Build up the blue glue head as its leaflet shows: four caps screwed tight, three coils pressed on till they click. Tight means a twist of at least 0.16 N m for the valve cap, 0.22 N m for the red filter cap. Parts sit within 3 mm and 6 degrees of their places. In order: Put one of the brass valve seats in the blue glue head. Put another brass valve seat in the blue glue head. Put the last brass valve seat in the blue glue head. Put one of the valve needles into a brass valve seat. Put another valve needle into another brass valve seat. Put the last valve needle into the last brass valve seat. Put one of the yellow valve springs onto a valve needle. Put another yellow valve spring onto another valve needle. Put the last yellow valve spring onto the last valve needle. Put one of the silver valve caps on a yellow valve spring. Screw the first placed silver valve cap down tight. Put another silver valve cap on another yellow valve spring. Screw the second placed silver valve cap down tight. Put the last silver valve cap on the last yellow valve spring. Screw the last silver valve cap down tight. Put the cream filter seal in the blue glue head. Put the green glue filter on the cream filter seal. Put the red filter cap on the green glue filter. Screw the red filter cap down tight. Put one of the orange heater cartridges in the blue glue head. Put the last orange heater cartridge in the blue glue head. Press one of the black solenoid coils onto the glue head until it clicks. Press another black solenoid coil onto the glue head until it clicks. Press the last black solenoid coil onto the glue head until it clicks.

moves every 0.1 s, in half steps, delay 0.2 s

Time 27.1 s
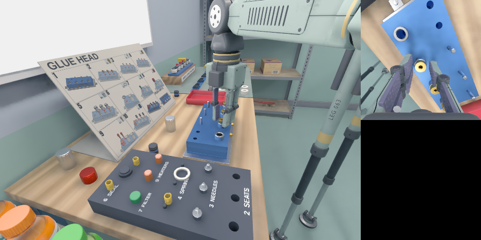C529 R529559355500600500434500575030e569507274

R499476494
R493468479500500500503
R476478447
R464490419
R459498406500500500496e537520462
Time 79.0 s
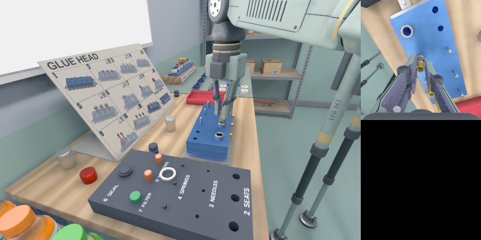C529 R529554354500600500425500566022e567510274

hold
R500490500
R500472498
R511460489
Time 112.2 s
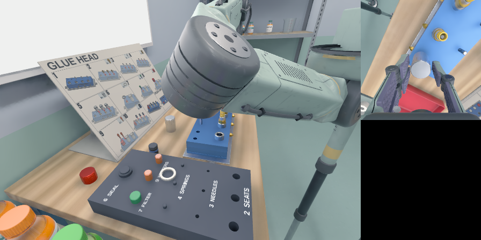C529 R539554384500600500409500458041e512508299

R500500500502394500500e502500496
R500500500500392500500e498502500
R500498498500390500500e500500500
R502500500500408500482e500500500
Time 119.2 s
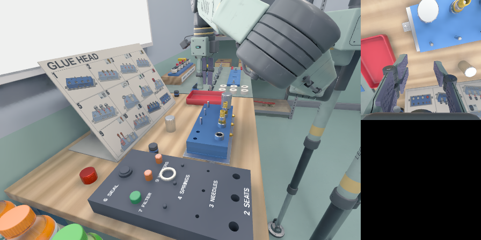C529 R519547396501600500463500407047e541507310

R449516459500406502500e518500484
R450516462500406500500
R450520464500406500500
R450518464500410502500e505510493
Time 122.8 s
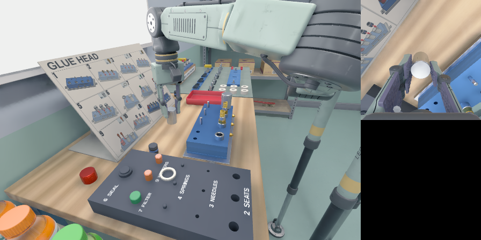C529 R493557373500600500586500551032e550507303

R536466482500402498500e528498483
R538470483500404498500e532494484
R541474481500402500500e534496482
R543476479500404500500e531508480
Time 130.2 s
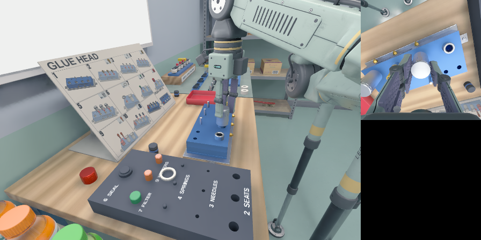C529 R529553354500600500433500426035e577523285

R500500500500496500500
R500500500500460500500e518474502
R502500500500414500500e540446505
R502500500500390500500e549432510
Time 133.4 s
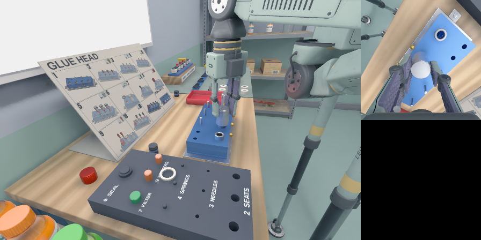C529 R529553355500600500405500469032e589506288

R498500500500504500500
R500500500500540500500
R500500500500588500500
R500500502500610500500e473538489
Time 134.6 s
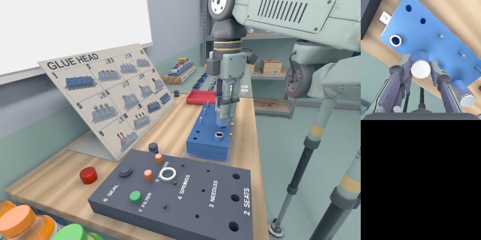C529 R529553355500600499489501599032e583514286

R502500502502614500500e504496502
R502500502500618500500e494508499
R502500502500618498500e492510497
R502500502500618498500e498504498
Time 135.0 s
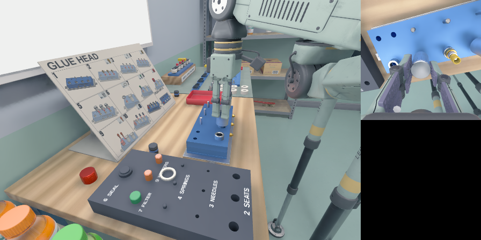C529 R529553354500600499571501570032e583515286

R502500502500618498500e502496500
R502500502500620498500e504494500
R502500502500620498500e504494500
R502500502500620498500e500498500
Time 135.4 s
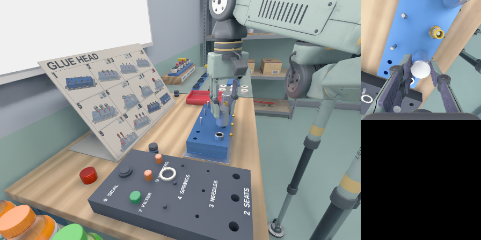C529 R529553354499600500599501489032e584515286

R502498500500616498500e500498500
R502498500500616498500e498498502
R502498500498616498500e498498500
R502498500498616500500e498496502
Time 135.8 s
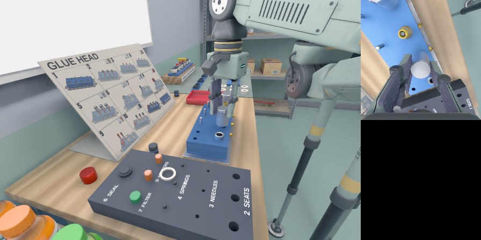C529 R529553354499600500552501415032e584515286

R502498500498616500500e496498501
R502498500498618500500e484516498
R502498500498616500500e466542496
R502498500498578500500
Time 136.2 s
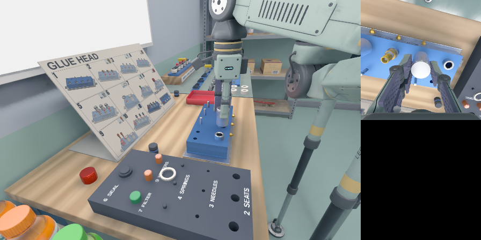C529 R529553355500600501467500406032e582517285

R500498500498530500500
hold
hold
hold
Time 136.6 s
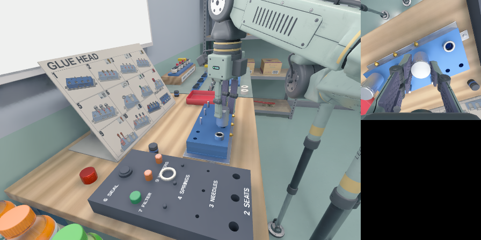C529 R529553355500600500428500431032e578523285

hold
R502496498
hold
hold
R500496498500500500514
R500496498500500500509
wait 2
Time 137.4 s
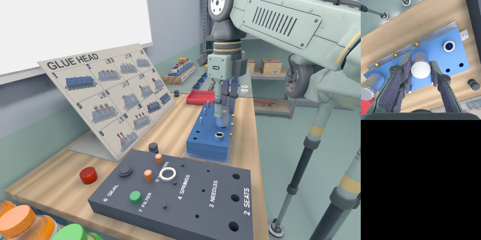C529 R529553354500600501428501431034e578523285

R500502502500480500500e510484501
R502500500500434500500e532454506
R502500500498398500500e547434508
R502500500500386500500e548430516
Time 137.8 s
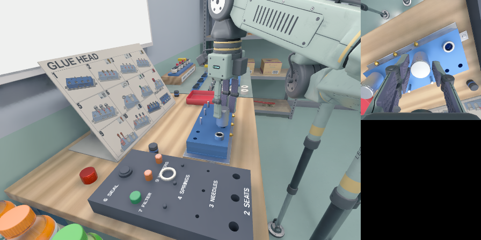C529 R529553355500600500438501422041e581518285

R500500500500384500500
R500500500500384500500e525466509
R500500500500384502500e508492503
R500500500500382502500e502502498
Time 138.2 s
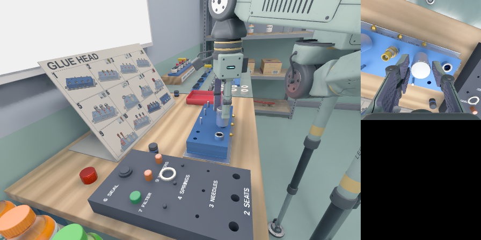C529 R530553354501600500519500402041e589505288

R500500500500382500500e500504498
R500500500500384500500e498504498
R500500502500382500500e496502500
R502500502500384500500e494508497
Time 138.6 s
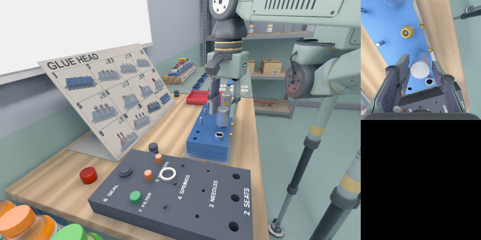C529 R530553354500600500589500454041e589506288

R502500500500384500500e494510497
R500500500500384500500e498504498
R498500500500384500500e500498500
R498500500500384500500e500496502
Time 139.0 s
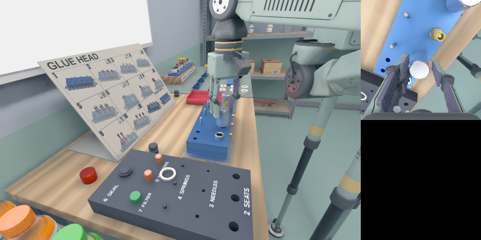C529 R530553355500600500591500541041e589507288

R498498500500380500500e500496502
R498498500500382500500e500500500
R500500500500384500500e498502500
R500500500500380500500e498504498
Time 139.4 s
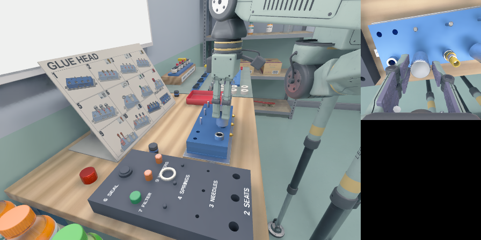C529 R529553355500600500526500597041e589506288

R500500500500382500500e498502498
R498500500500382500500e498500500
R498500500500382500500e502498500
R500500500500382500500e504498500
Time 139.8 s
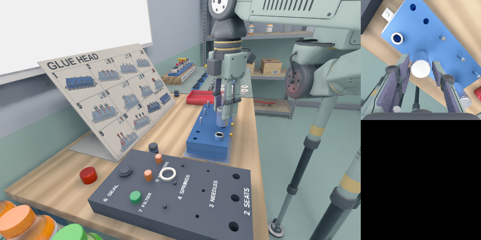C529 R529553355500600500440500580041e588506288

R500500500500384500500e502500500
R500500500500386500500e502498500
R500500500500400500482e500502498
R500500500500446500500
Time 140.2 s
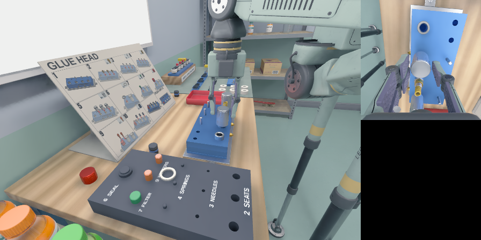C529 R529553355500600500400500504041e589506288

R500500500500484500500
hold
hold
hold
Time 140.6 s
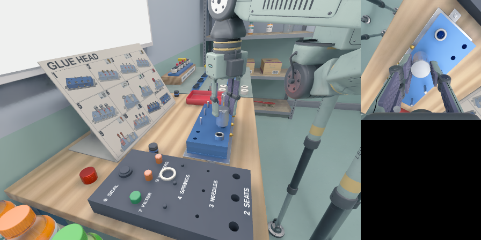C529 R529553355500600500405500469032e589506288

R500500500500520500500
R500500500500564500500
R500500500500602500500e469548486
R500500500500614500500e477534491
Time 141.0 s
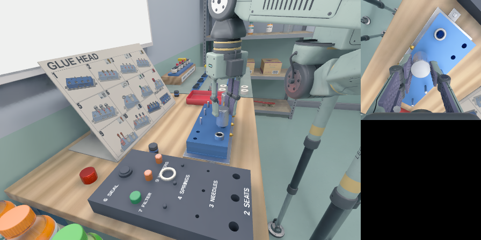C529 R529553355500600500402500482032e586510287

R500500500500618500500e488516497
R500500500500616500500e498502500
R500500502500616500500e502496500
R500500502500618500500e504494500
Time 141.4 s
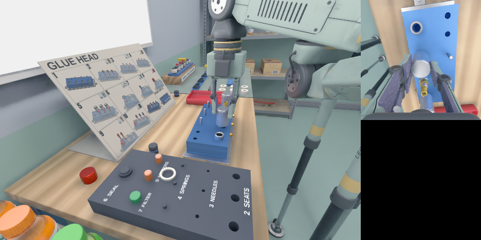C529 R529553355500600500422500563032e583515286

R502500502500616500500e504494500
R502500500500618500500e502500500
R502500500500616500500e502500500
R502500502500618500500e500500500
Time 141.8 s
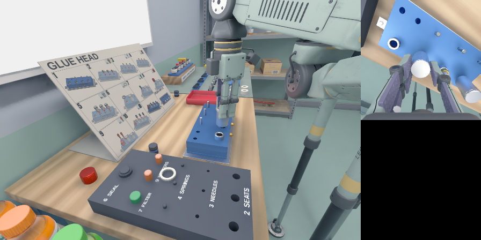C529 R529553355500600500501500600032e584514286

R502500502500616500500e498502500
R502500502500616500500e496504500
R502500502500620500500e500500500
R502500502500620500500e500500500
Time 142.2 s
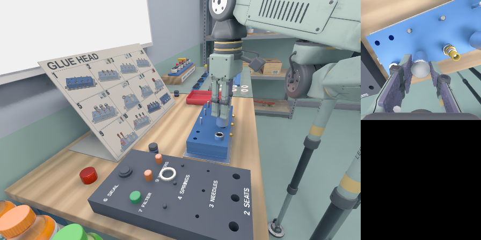C529 R529553354500600500578500563032e583515286

R502498502500616500500e500500500
R502500500500618500500e500502500
R502500500500618500500e502500500
R502500500500618500500e502498500
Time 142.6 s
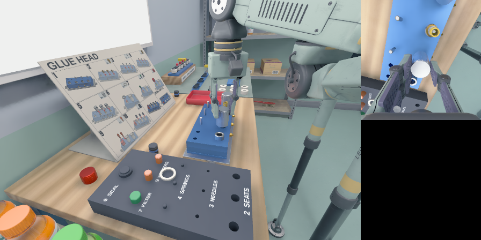C529 R529553354500600500597500477032e583515286

R502498500500616500500e504496500
R502498500500618498500e504494500
R502498500500618498500e504496500
R500498500500618500500e494508499
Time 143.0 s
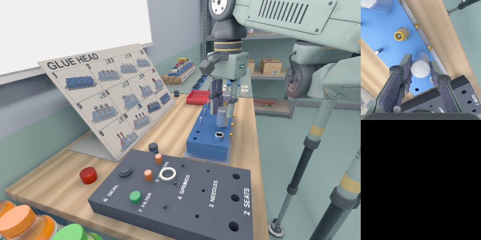C529 R529553354500600500544500410032e584514286

R500498500500616500500e490514497
R500498500500618498500e474532495
R500498500500598500500e466544496
R500498500500554500500
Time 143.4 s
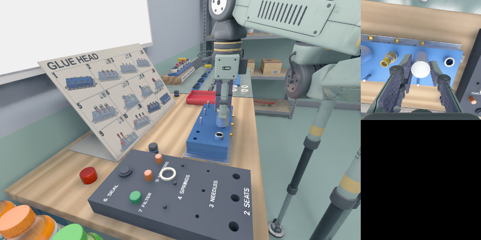C529 R529553354500600500456500410032e581518285

hold
hold
R500498500500500500514
R500498500500500500509
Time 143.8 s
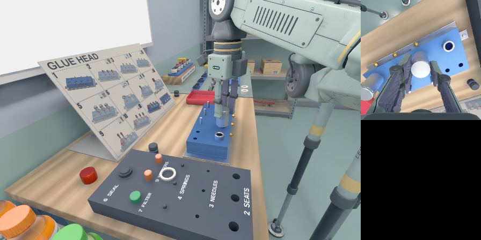C529 R529553355500600500428500430032e578522285

hold
hold
R500502500500496498500
R500502500500464498500e516476502
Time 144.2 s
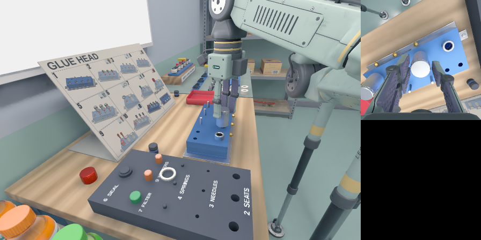C529 R529553354500600500428500430041e578522285

R502500500500422500500e535450506
R502498498500400500500e545440510
R502500498500396500500e547436514
R502500500500394500500
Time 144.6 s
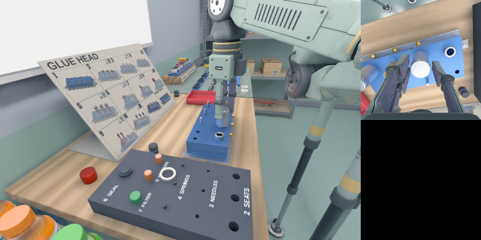C529 R529553354500600500460500408041e584513286

R502498500500396502500e523472509
R500498500500394502500e506498501
R500500500500394500500e498504498
R500500500500398500500e495510495
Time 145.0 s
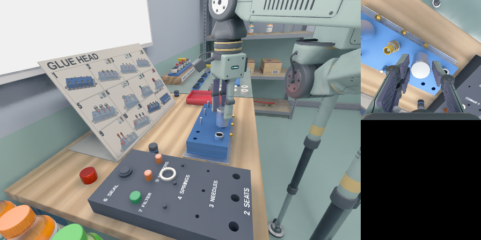C529 R530553354500600500539500408041e590506288

R500500500500398500482e498504498
R500500500500430500500e500500500
R500500500500472500500
R500500500500496500500
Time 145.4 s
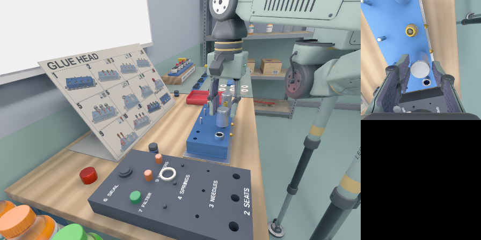C529 R530553354500600500591500459040e589506288

hold
hold
R502500500500502500500
R502500500500532500500
